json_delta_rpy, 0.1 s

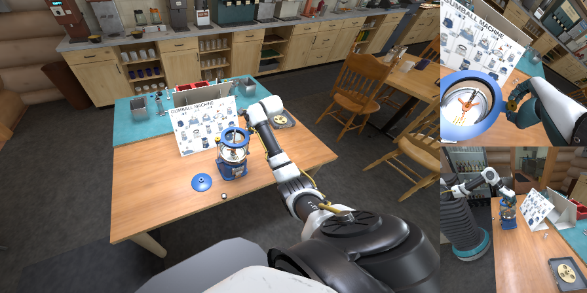R 551 -431 291, 0 1 -100, 95 -31 0, 18, tips 15 31 124, 23 64 126, 6 64 124, -10 43 56, -22 42 51. Base. Head -25 48. Camera 62 -38 839, 61 -28 -74, -42 -91 0

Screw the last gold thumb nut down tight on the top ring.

{"arm": {"position": {"x": 0.0, "y": 0.3, "z": -0.1}, "rotation": {"roll": 0.0, "pitch": 0.0, "yaw": -11.9}, "grip": 0.03}}
